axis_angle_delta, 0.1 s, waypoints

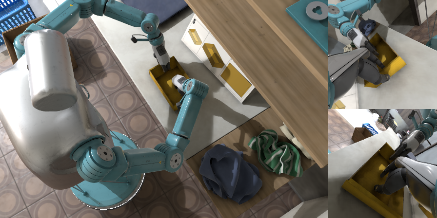R 501 -52 817, 1 0 -100, 2 100 0, 17, tips 15 24 124, 15 70 125, 7 43 74. L 502 85 833, 0 1 -100, 3 100 1, 11, tips 15 -29 124, 15 -66 126, 6 -44 74. Base. Camera 173 -546 2155, 16 32 -93, 83 -55 -5

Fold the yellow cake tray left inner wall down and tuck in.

right position: -0.3 -0.2 -1.0; rotation: 0.01 0.93 -0.37 0.7; gripper: 1.8; thumb: 0.6 -0.1 0.1; index: 0.0 0.1 0.1; middle: 0.0 0.0 0.0
left position: 0.2 0.3 0.0; rotation: -1.00 0.02 -0.05 0.9; gripper: 0.5; thumb: 0.0 -0.5 0.0; index: 0.0 0.1 0.0; middle: 0.0 0.0 0.0
base: 0.0 0.0 0.0
